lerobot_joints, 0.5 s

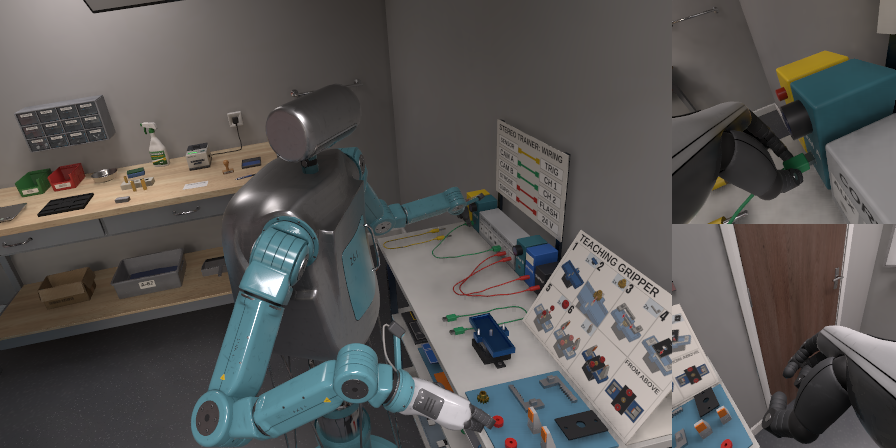R joints -19 42 34 134 56 -63 60, 399 -361 263, 39 60 -70, 84 -54 0, 12, tips 17 28 106, 18 66 108, 6 43 74. L joints 5 32 29 74 -15 -67 99, 339 718 47, 37 24 -90, 45 -89 -6, 3, tips 15 -33 124, 15 -59 125, 6 -45 62. Torso joints 420. Base. Camera 425 -960 933, -30 84 -45, 95 28 -13
{"right_j1.pos": -19.2, "right_j2.pos": 41.6, "right_j3.pos": 33.6, "right_j4.pos": 133.9, "right_j5.pos": 56.1, "right_j6.pos": -63.5, "right_j7.pos": 59.6, "right_grip.pos": 12, "right_thumb_x.pos": 16.9, "right_thumb_y.pos": 28.1, "right_thumb_z.pos": 106.0, "right_index_x.pos": 17.6, "right_index_y.pos": 65.7, "right_index_z.pos": 108.0, "right_middle_x.pos": 6.5, "right_middle_y.pos": 43.5, "right_middle_z.pos": 74.3, "left_j1.pos": 5.4, "left_j2.pos": 31.6, "left_j3.pos": 29.1, "left_j4.pos": 74.2, "left_j5.pos": -14.6, "left_j6.pos": -67.5, "left_j7.pos": 99.4, "left_grip.pos": 4, "left_thumb_x.pos": 15.3, "left_thumb_y.pos": -33.4, "left_thumb_z.pos": 123.7, "left_index_x.pos": 15.5, "left_index_y.pos": -59.1, "left_index_z.pos": 125.2, "left_middle_x.pos": 6.4, "left_middle_y.pos": -44.7, "left_middle_z.pos": 62.3, "t1.pos": 420.5, "forward.pos": 0.0, "left.pos": 0.0, "turn_left.pos": 0.0}

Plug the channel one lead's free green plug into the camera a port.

{"right_j1.pos": -18.8, "right_j2.pos": 41.8, "right_j3.pos": 33.2, "right_j4.pos": 133.7, "right_j5.pos": 55.9, "right_j6.pos": -63.5, "right_j7.pos": 59.8, "right_grip.pos": 12, "right_thumb_x.pos": 16.6, "right_thumb_y.pos": 27.3, "right_thumb_z.pos": 106.0, "right_index_x.pos": 17.6, "right_index_y.pos": 65.6, "right_index_z.pos": 108.0, "right_middle_x.pos": 6.5, "right_middle_y.pos": 43.6, "right_middle_z.pos": 73.8, "left_j1.pos": 8.6, "left_j2.pos": 31.8, "left_j3.pos": 27.4, "left_j4.pos": 71.1, "left_j5.pos": -15.8, "left_j6.pos": -66.9, "left_j7.pos": 99.9, "left_grip.pos": 0, "left_thumb_x.pos": 20.3, "left_thumb_y.pos": -61.4, "left_thumb_z.pos": 111.6, "left_index_x.pos": 21.5, "left_index_y.pos": -31.1, "left_index_z.pos": 111.2, "left_middle_x.pos": 6.3, "left_middle_y.pos": -44.2, "left_middle_z.pos": 63.0, "t1.pos": 420.5, "forward.pos": -0.1, "left.pos": 0.0, "turn_left.pos": 0.0}
